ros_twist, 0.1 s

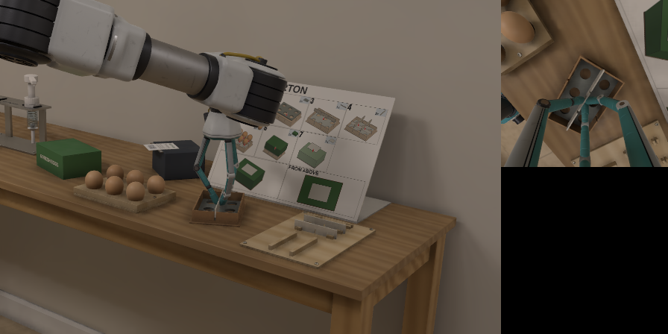R 638 -164 33, 0 -1 -100, 42 -91 1, 0, tips 0 -6 199, 4 4 199, -4 4 199. Base. Camera -710 -970 553, 85 46 -27, 49 -87 5

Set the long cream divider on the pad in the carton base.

twist: {linear: {x: -0.006, y: -0.004, z: -0.010}, angular: {x: 0.00, y: 0.00, z: 0.00}}
gripper: {position: 0.011}
thumb: {thumb_x: 0.000, thumb_y: 0.000, thumb_z: 0.000}
index: {index_x: 0.000, index_y: 0.000, index_z: 0.000}
middle: {middle_x: 0.000, middle_y: 0.000, middle_z: 0.000}
cmd_vel: {linear: {x: 0.000, y: 0.000}, angular: {z: 0.00}}
